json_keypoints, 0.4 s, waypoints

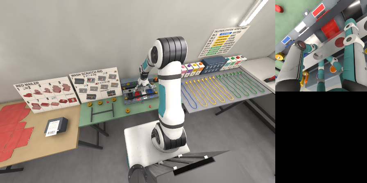R 558 -22 95, 4 2 -100, 100 -2 4, 34, tips 0 -31 146, 97 -34 141, 13 18 146, -13 18 146, -95 -34 142. Base. Head -14 54. Camera 13 169 837, 56 -14 -81, -25 -97 0
{"arm": {"points": [552.7, -24.4, 214.7, 530.8, -22.0, 93.7, 584.8, -23.0, 96.0], "thumb": [0.0, -31.1, 145.6], "index": [97.0, -33.8, 141.3], "middle": [12.6, 17.9, 146.2], "ring": [-12.9, 18.0, 146.4], "little": [-95.2, -33.6, 142.1]}, "base": [0.0, 0.0, 0.000], "head": [-0.250, 0.950]}

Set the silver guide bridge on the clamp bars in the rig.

{"arm": {"points": [552.6, -24.8, 214.0, 538.1, -22.1, 93.4, 577.0, -22.8, 95.0], "thumb": [0.0, 0.1, 126.6], "index": [96.1, -31.2, 142.3], "middle": [18.6, -8.1, 134.2], "ring": [-19.0, -8.0, 134.4], "little": [-94.3, -30.3, 143.1]}, "base": [0.1, -0.1, 0.000]}
